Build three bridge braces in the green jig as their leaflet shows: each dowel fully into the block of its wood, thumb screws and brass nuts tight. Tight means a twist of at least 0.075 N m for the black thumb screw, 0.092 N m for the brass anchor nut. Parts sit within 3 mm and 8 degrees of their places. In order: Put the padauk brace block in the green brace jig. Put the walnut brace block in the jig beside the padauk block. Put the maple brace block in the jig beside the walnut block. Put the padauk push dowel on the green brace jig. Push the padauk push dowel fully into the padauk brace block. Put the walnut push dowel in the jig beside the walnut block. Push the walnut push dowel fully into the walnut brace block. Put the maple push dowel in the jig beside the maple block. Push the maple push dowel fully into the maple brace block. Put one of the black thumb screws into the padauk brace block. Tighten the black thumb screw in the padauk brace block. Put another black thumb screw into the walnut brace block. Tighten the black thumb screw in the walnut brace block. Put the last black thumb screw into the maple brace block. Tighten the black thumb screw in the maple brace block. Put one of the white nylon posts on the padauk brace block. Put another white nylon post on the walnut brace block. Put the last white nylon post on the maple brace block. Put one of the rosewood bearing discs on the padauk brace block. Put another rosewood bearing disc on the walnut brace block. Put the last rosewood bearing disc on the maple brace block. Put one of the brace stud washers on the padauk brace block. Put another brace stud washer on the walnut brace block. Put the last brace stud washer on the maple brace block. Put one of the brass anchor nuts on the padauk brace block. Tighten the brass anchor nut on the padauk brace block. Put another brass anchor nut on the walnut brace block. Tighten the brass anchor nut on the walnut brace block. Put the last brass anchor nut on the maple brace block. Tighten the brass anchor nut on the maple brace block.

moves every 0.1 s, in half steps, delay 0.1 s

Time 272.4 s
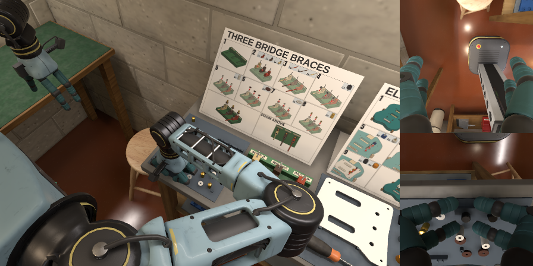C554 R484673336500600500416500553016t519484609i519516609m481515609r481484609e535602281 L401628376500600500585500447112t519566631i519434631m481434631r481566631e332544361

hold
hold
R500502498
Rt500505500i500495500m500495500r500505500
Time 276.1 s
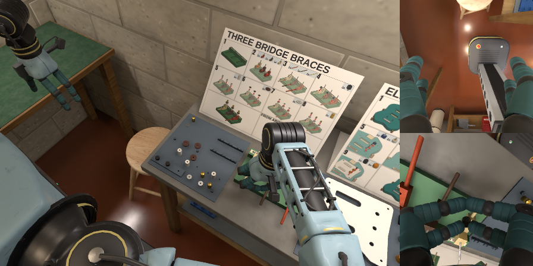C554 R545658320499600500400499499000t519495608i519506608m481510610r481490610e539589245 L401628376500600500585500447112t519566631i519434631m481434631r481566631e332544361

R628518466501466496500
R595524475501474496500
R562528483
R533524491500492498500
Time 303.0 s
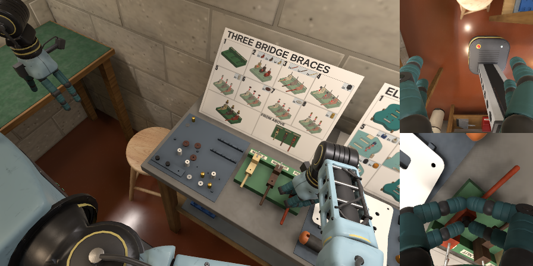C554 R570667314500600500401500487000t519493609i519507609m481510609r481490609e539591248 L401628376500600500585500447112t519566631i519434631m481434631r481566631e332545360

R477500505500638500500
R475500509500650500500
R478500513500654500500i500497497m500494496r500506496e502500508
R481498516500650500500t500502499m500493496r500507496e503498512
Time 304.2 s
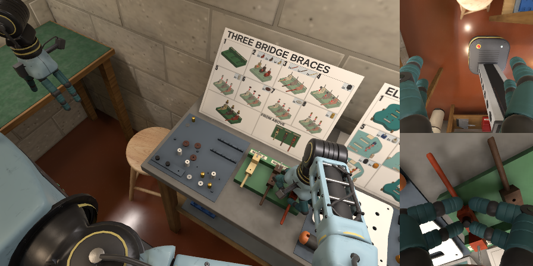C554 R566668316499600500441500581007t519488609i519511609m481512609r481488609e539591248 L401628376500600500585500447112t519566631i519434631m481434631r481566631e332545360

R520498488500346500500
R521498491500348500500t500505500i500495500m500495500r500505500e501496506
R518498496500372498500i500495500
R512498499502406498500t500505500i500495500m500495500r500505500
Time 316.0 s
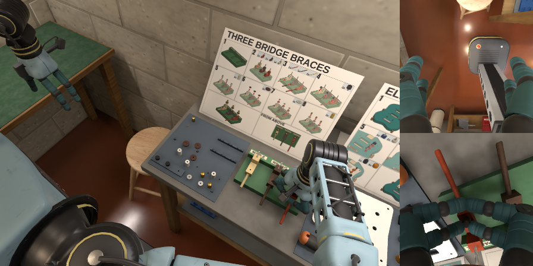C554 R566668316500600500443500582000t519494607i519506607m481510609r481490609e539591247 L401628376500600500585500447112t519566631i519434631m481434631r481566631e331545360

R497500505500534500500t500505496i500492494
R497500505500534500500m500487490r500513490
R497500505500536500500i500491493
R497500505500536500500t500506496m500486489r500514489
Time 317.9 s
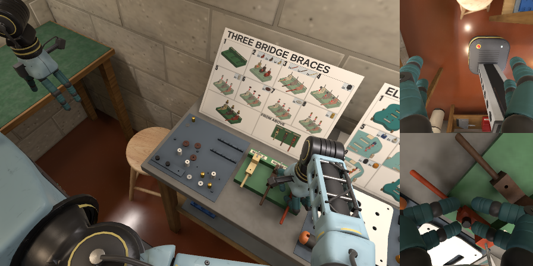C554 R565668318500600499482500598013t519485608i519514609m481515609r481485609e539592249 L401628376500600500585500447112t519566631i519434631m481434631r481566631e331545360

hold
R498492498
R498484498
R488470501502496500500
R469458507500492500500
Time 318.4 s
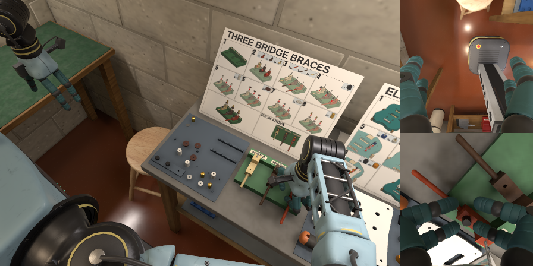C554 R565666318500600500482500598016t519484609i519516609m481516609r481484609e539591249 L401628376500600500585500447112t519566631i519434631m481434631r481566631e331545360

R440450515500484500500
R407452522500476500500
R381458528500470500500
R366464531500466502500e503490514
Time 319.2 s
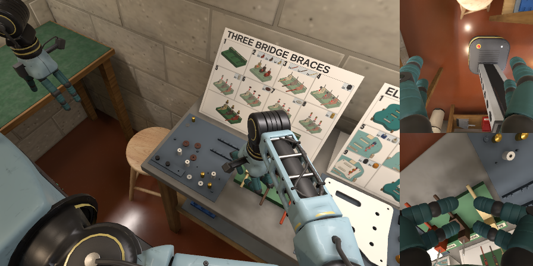C554 R532655326501600500454500589016t519484609i519516609m481516609r481484609e540589250 L401628376500600500585500447112t519566631i519434631m481434631r481566631e332545360

R350492536500462502500
R350498536500460502500e498506593
R350506535500460502500e493506600
R352512536500460502500
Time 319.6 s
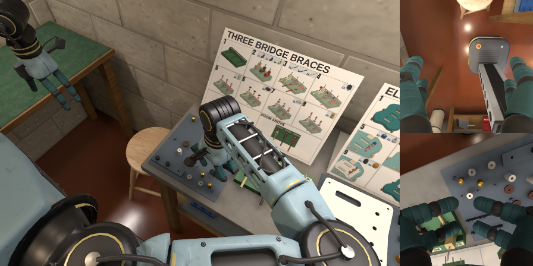C554 R508654333500600500436501577016t519484609i519516609m481516609r481484609e540590262 L401628376500600500585500447112t519566631i519434631m481434631r481566631e332545360

R356522535500462502500
R360534534500464502500
R379546528500468502500
R407558522500476502500
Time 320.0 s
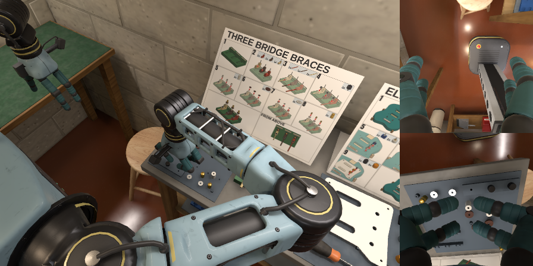C554 R485658339501600499421501561016t519484609i519516609m481516609r481484609e537593280 L401628376500600500585500447112t519566631i519434631m481434631r481566631e332544360

R437560514500484502500
R466550505
R486536501502496502500
hold
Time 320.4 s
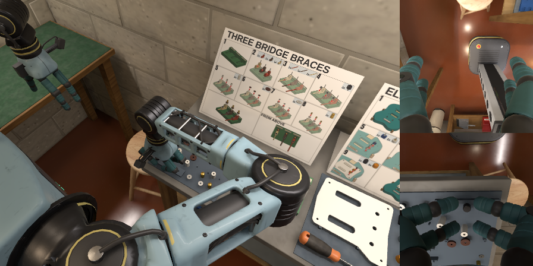C554 R475667342500600499416501554016t519484609i519516609m481516609r481484609e531598291 L401628377500600500585500447112t519566631i519434631m481434631r481566631e332544360

hold
hold
hold
hold
R500508498e500496502
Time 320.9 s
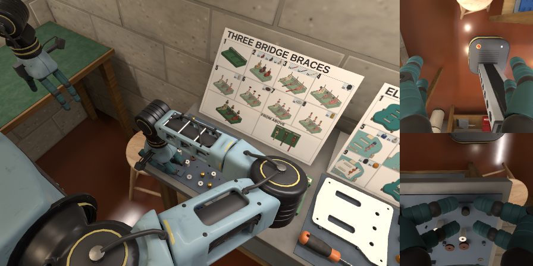C554 R475668342500600500416500554016t519484609i519516609m481516609r481484609e531599291 L401628376500600500585500447112t519566631i519434631m481434631r481566631e332544360

R499518496502500500500
R499526496
R501530496
R499526496
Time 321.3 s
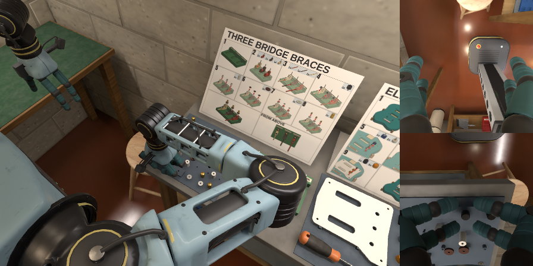C554 R475671341500600500416500554016t519484609i519516609m481516609r481484609e531600291 L401628376500600500585500447112t519566631i519434631m481434631r481566631e332544360

R500520498
hold
hold
hold
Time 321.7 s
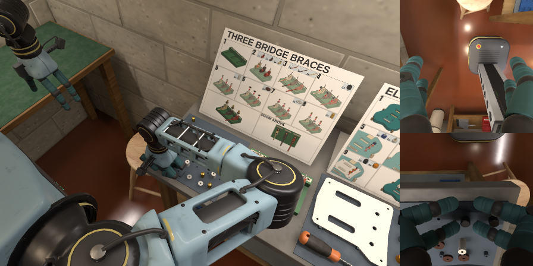C554 R475674341500600500416500554016t519484609i519516609m481516609r481484609e530601292 L401628376500600500585500447112t519566631i519434631m481434631r481566631e332544360

Rt500505500i500495500m500495500r500505500
hold
Rt500505500i500495500m500495500r500505500
Rt500505500i500495500m500495500r500505500
Rt500505500i500495500m500495500r500501500
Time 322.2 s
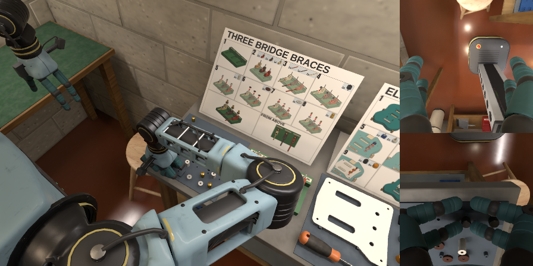C554 R475675341500600500416500554007t519489609i519511609m481512609r481488609e530601292 L401628376500600500585500447112t519566631i519434631m481434631r481566631e332544360

Rt500505500i500495500m500500499
Rt500501500i500499500m500499499r500501499
Rt500501498i500498498m500497497r500504497
Ri500497497m500495497r500505497
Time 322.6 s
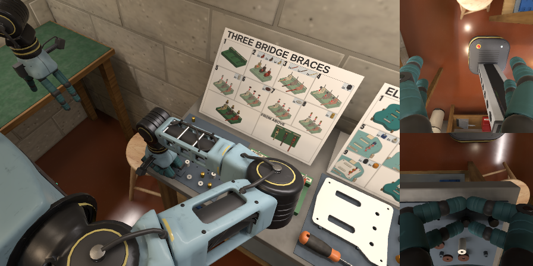C554 R475674341500600500416500554000t519493610i519507610m481510609r481489609e530601292 L401628376500600500585500447112t519566631i519434631m481434631r481566631e332544360

hold
Rt500501499m500495497r500505497
Rt500502499i500497498m500494497r500506497
Rt500502498i500497497m500494496r500506496
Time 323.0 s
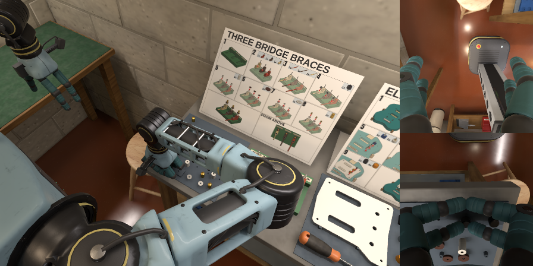C554 R475674341500600500416500554000t519493608i519506608m481509609r481490609e530601292 L401628376500600500585500447112t519566631i519434631m481434631r481566631e332544360

Ri500496497m500493496r500507496
Rt500503498m500493495r500508495
Ri500495496m500492494
Rt500503498r500508494
R502498498
R502494498
R503482497498498500500
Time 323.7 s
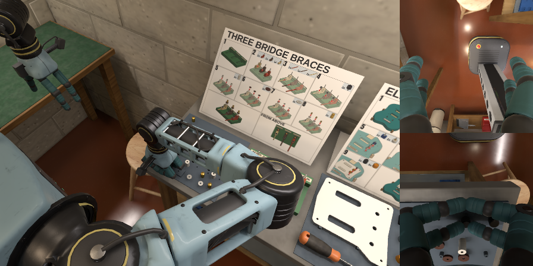C554 R475674341500600500416500554000t519494607i519506607m481509609r481490609e530601291 L401628376500600500585500447112t519566631i519434631m481434631r481566631e332544360

R505468495
R528456490500492500500
R566446482500480500500
R601446476500470500500
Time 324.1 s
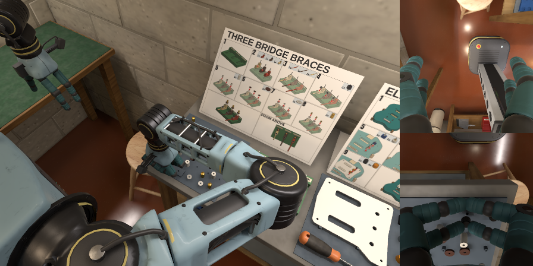C554 R476670341500600500415500552000t519494607i519506607m481509609r481490609e532599290 L401628377500600500585500447112t519566631i519434631m481434631r481566631e332545360

R628452468500464500500
R642462465500460500500
R648470464500458500500
R650476464500456498500
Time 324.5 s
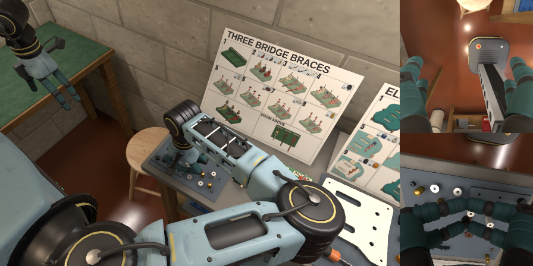C554 R495662337499600500407499536000t519494607i519506607m481509609r481490609e538593275 L401628376500600500585500447112t519566631i519434631m481434631r481566631e331545360

R652482465500456498500e509474410
R654486465500454498500
R654492467500456498500
R652498467500456498500
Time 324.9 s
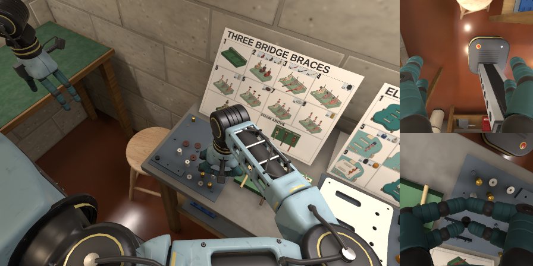C554 R520659331499600500401499511000t519494607i519506607m481509609r481490609e540589259 L401628376500600500585500447112t519566631i519434631m481434631r481566631e331545360

R651502467500456498500
R638510468500460498500
R621518472502466498500
R589522479502474498500r500509494
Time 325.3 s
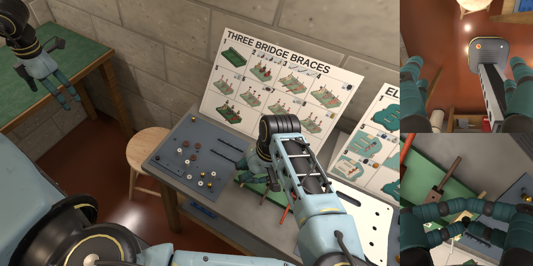C554 R544659326499600500401499487000t519494607i519506607m481509609r481490609e540589251 L401628376500600500585500447112t519566631i519434631m481434631r481566631e331545360

R556526486
R529520494499490496500
R511514496
R503506497500498498500
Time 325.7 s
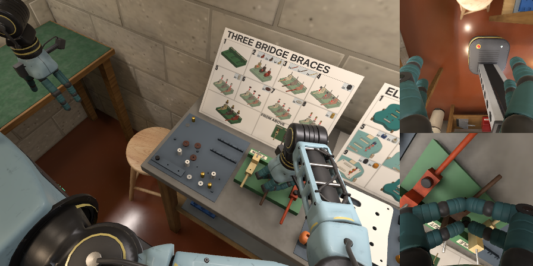C554 R556663324499600500403499475000t519494607i519506607m481509609r481490609e540590251 L401628376500600500585500447112t519566631i519434631m481434631r481566631e332545360

hold
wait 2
R498500498
R498502498
R498506498
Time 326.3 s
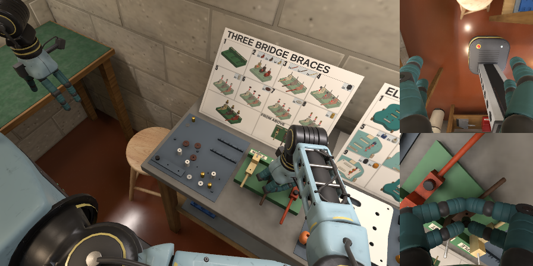C554 R557664323500600500403500475000t519494607i519506607m481509609r481490609e540590251 L401628376500600500585500447112t519566631i519434631m481434631r481566631e332545360

R498508498502502500500
R498508498
R498508498
R500510498
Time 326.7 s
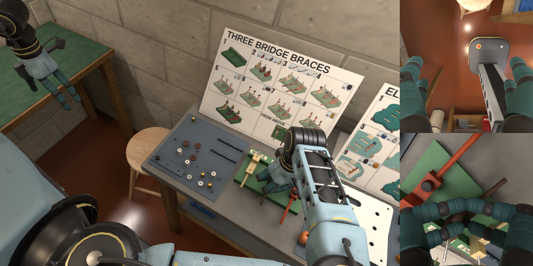C554 R556665323500600501403500475000t519494607i519506607m481509609r481490609e540590251 L401628376500600500585500447112t519566631i519434631m481434631r481566631e332545360

R500510498
R500508498
hold
hold
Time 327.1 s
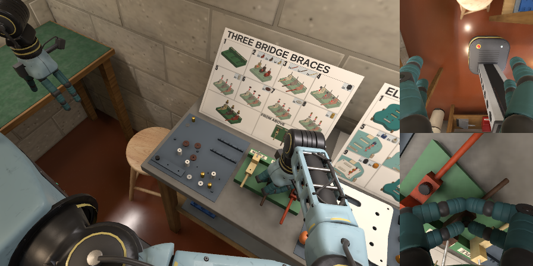C554 R556667323500600501403500475000t519494607i519506607m481510609r481490609e540591251 L401628376500600500585500447112t519566631i519434631m481434631r481566631e332545360

R498498498
hold
hold
hold
hold
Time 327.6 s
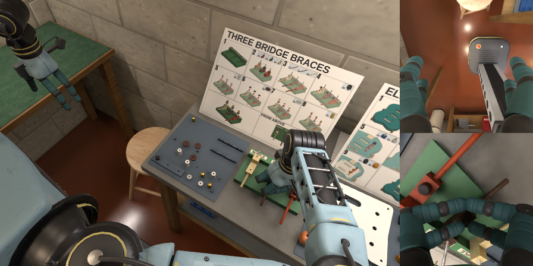C554 R556667323500600501403500475000t519494607i519506607m481510609r481490609e540591251 L401628376500600500585500447112t519566631i519434631m481434631r481566631e332545360

hold
R498498498498510498500
R494498499498526498500i500496497r500508494
R487500499498560500500m500492494
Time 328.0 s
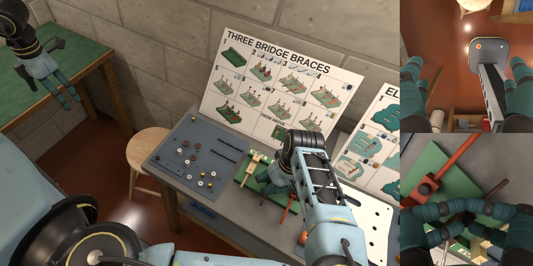C554 R556667323500600500402500478000t519494607i519506607m481510609r481490609e540591251 L401628376500600500585500447112t519566631i519434631m481434631r481566631e332545360

R482500500500596500500t500502499m500492495
R480500502500620500500r500508495
R479500507500630500500
R480500511500634500500
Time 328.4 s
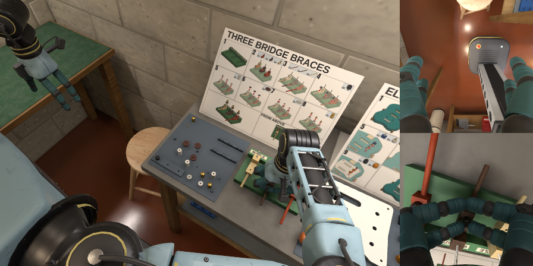C554 R554667323500600500405500530000t519494607i519506607m481510609r481490609e540591251 L401628376500600500585500447112t519566631i519434631m481434631r481566631e332545360

R483500514500634500500m500493495e502502518
R485500516500624500500e502500518
R489500515500610502500e502500518
R492500512500586502500e501502516
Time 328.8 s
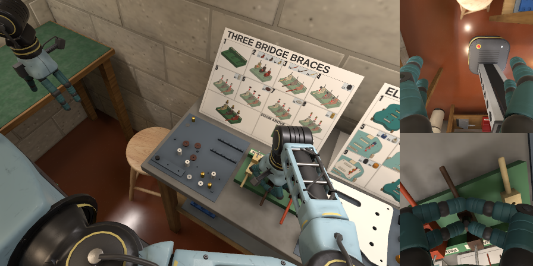C554 R551667326501600499449501586000t519494607i519506607m481510609r481490610e540592253 L401628376500600500585500447112t519566631i519434631m481434631r481566631e332545360

R496500509500560502500r500507495e501502512
R497500505500534500500t500500499i500499499m500495496r500505496e501498504
Rt500496501i500503501m500500499r500501498
Rt500494502i500506502m500503500r500498500
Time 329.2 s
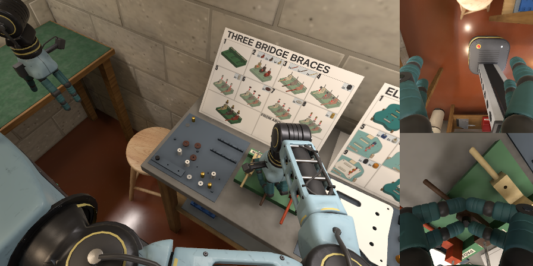C554 R550667327500600499480501598000t519493607i519506607m481509609r481490609e540592254 L401628376500600500585500447112t519566631i519434631m481434631r481566631e332545360

Ri500506502
Rt500497501r500497500
R498498498500498500500r500499500
R499498496500486500500i500501500
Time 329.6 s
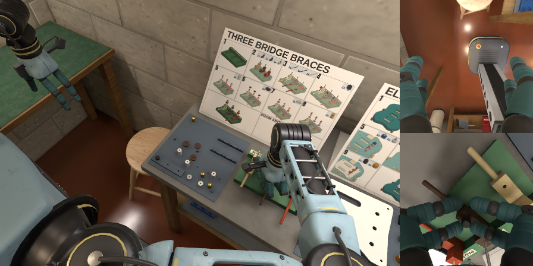C554 R550667327500600499481500598008t519488609i519512609m481512609r481488609e540592254 L401628376500600500585500447112t519566631i519434631m481434631r481566631e331545360

R501498494500466500500
R505500487500426500500
R508500482500388500500
R512500481500362500500
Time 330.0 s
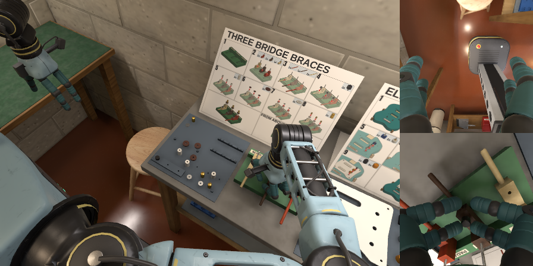C554 R551667326500600499457500590009t519488609i519512609m481512609r481488609e540592254 L401628376500600500585500447112t519566631i519434631m481434631r481566631e331545360

R517498482500350500500
R520498488500346500500e499496496
R521498491500348500500t500505500i500495500m500495500r500505500e500494500
R518500496500372500500
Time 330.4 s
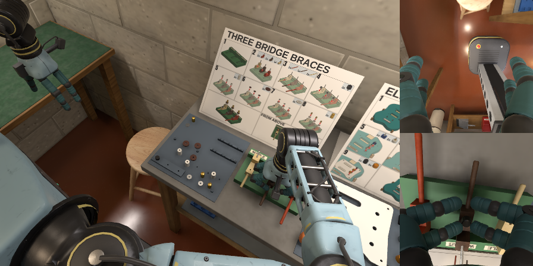C554 R554667324500600500404500529008t519488609i519512609m481512609r481488609e540592251 L401628376500600500585500447112t519566631i519434631m481434631r481566631e331545360

R512500497500406500500t500505500i500495500m500495500r500505500
R506500499500456500500t500505500i500495500m500500499r500499500
R498500498500506498500t500501499i500499499m500497498r500503498
R487500499500564498500t500501498i500497497m500495496r500505496
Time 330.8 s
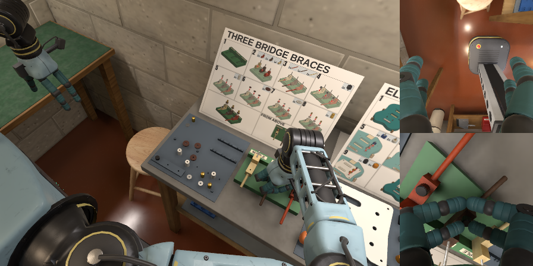C554 R556667323500600500402500481000t519494610i519507610m481510610r481490610e540591252 L401628376500600500585500447112t519566631i519434631m481434631r481566631e332544360

R482500500500610498500r500505497
R478500503500638500500
R477500507500650500500t500501499e501496506
R478500513500654500500i500497498m500494496r500506496
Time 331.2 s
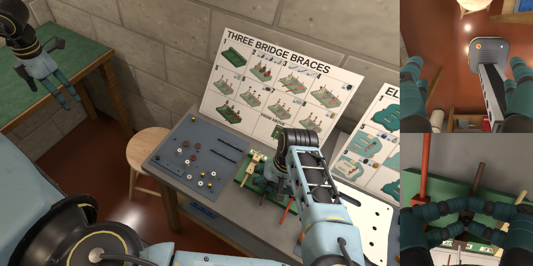C554 R553667324500600500408501539000t519493608i519506608m481510609r481490609e540592251 L401628376500600500585500447112t519566631i519434631m481434631r481566631e332544360

R481500516500650500500t500502499
R487500515500628502500t500502498i500496497m500493495r500507495
R492500512500596502500t500503498r500508495
R495500507500558500500
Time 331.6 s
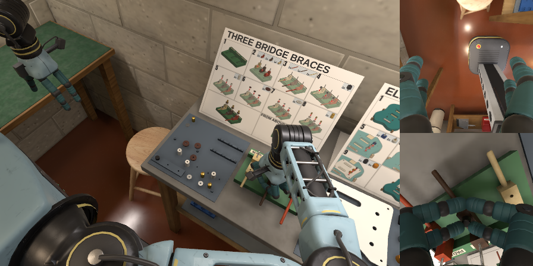C554 R551667326500600499464501593000t519494608i519506608m481510609r481490609e540592253 L401628376500600500585500447112t519566631i519434631m481434631r481566631e332545360

R497500503500528500500
hold
hold
hold
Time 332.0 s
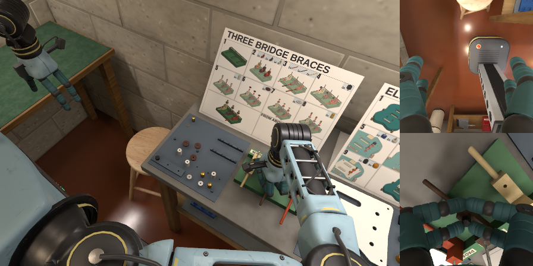C554 R551667327500600499481501598000t519494608i519506607m481510609r481490609e540592254 L401628376500600500585500447112t519566631i519434631m481434631r481566631e332545360

hold
R499500496500486500500t500501499i500497498r500507496
R501500494500466500500t500498500i500501499m500497497r500503497
R503500487500426500500t500495501i500505501m500501499r500499499
R506500482500388500500t500494501i500506502m500503500r500498500
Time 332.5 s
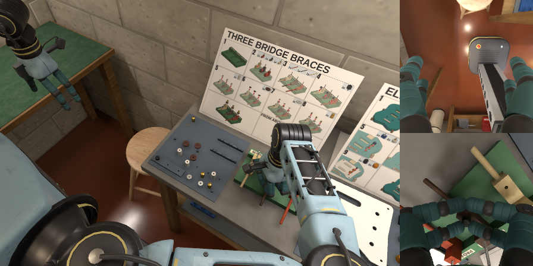C554 R551667327500600499475501597000t519493608i519506607m481510609r481490609e540592254 L401628376500600500585500447112t519566631i519434631m481434631r481566631e331545360

R512498481500362500500r500497500e499494488
R517498484500350500500i500503501e499490488
R520498488500344500500r500499500
R521498491500348500500t500505500i500495500m500495500r500505500
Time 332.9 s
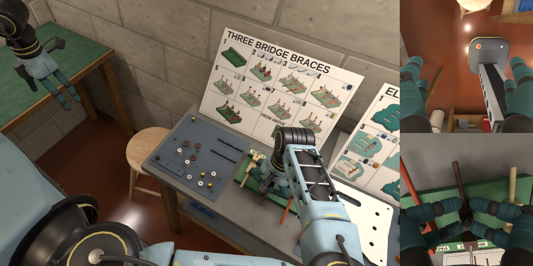C554 R553667324500600499419500558008t519487609i519512609m481512609r481487609e540591252 L401628376500600500585500447112t519566631i519434631m481434631r481566631e331545360

R519500494500372500500t500505500i500495500m500495500r500505500
R514500497500406500500t500505500i500495500m500495500r500505500
R506500499500456500500t500505500i500495500m500500499r500499500
R498500498500506500500t500500499i500499498m500498498r500502498
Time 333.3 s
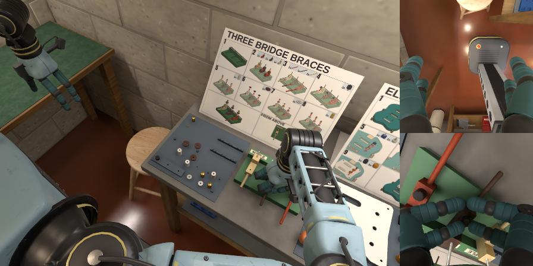C554 R556667323500600500401500487000t519492609i519508609m481510610r481490610e540591251 L401628376500600500585500447112t519566631i519434631m481434631r481566631e331545360

R489500498500564500500t500501498i500497497m500495497r500505497
R482500500500610498500r500505497
R476500503500638498500m500495497e500496502
R475500507500650500500i500497498m500494496r500506496
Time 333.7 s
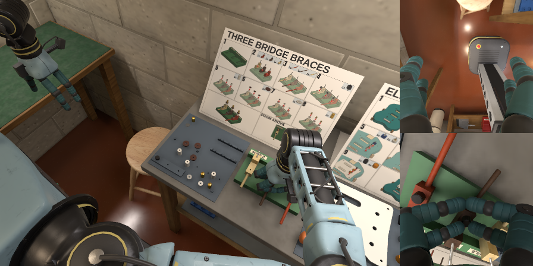C554 R555667323500600500400500509000t519493608i519506608m481510609r481490609e540592251 L401628376500600500585500447112t519566631i519434631m481434631r481566631e331545360

R478500513500654500500t500502499
R483500516500652502500i500496497m500493495r500507495
R487500515500628502500t500502498
R492500512500594502500
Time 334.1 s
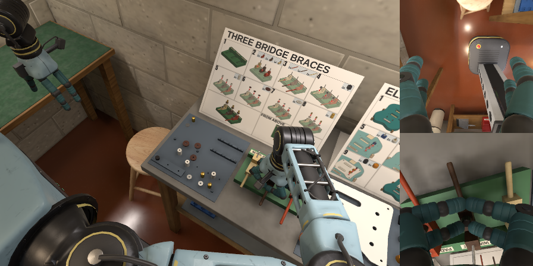C554 R551667325500600499441501581000t519493608i519506608m481510609r481490609e540592253 L401628376500600500585500447112t519566631i519434631m481434631r481566631e332545360

R495500505500544500500t500500499i500499498m500495496r500505496
R498500498500494500500t500497501i500503500m500499498r500501498
R502500489500436500500t500495502i500507502m500502500r500498500
R509500484500390500500t500495502m500503500r500497500e500492490
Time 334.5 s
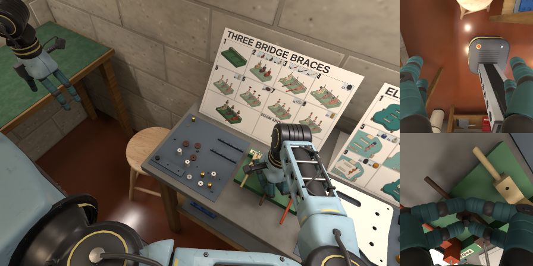C554 R551667327500600499473501596000t519492607i519506607m481510609r481490609e540592254 L401628376500600500585500447112t519566631i519434631m481434631r481566631e332545360

R512498481500362500500e500492490
R517498484500350500500e499490488
R519498486500346500500
R521498491500348500500t500505500i500495500m500495500r500505500
